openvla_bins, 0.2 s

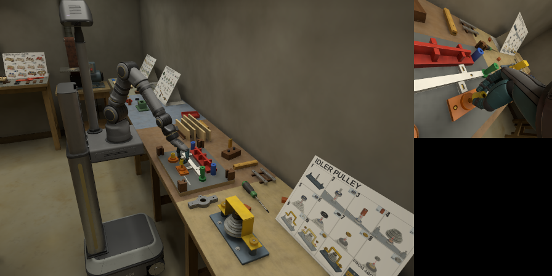R -119 111 1374, -2 91 42, 82 26 -52, 15, tips 12 23 104, 18 49 105, 4 53 106. Base. Camera 765, 2 -91 -42

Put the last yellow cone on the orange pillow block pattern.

128 128 128 128 128 128 1 128 128 128 128 128 128 128 128 128 128 128 128
